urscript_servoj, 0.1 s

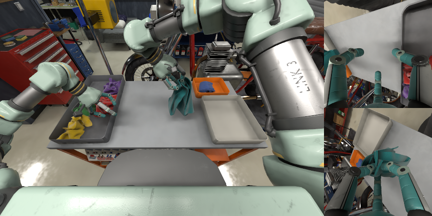R joints 119 -4 -121 81 161 -131 27, 485 -76 1171, 0 -64 -77, -1 77 -64, 9, tips 0 -10 146, 11 7 145, -13 6 146. L joints 51 61 -42 114 132 -110 14, 425 263 1049, 1 -43 -90, -35 84 -40, 75, tips 0 45 147, 39 -23 147, -39 -22 147. Torso joints 460. Base. Head 0 52. Camera 102 3 1489, 61 0 -79, 0 -100 0
servoj([2.0821, -0.0741, -2.1105, 1.4189, 2.8108, -2.2843, 0.4793]) # right
rq_move(240) # right
set_thumb([0.000, -0.010, 0.146]) # right
set_index([0.011, 0.007, 0.145]) # right
set_middle([-0.013, 0.006, 0.146]) # right
servoj([0.8954, 1.0574, -0.7271, 1.9984, 2.2971, -1.9247, 0.2365]) # left
rq_move(121) # left
set_thumb([0.000, 0.045, 0.147]) # left
set_index([0.039, -0.023, 0.147]) # left
set_middle([-0.039, -0.022, 0.147]) # left
set_torso([0.460])
set_base([0.000, 0.000, 0.0000])
set_head([0.0000, 0.9067])

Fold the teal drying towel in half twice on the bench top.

servoj([2.0828, -0.0756, -2.1117, 1.4183, 2.8117, -2.2851, 0.4801]) # right
rq_move(235) # right
set_thumb([0.000, 0.011, 0.134]) # right
set_index([-0.013, -0.008, 0.127]) # right
set_middle([0.014, -0.008, 0.127]) # right
set_base([0.000, 0.000, -0.0001])
set_head([-0.0010, 0.9068])
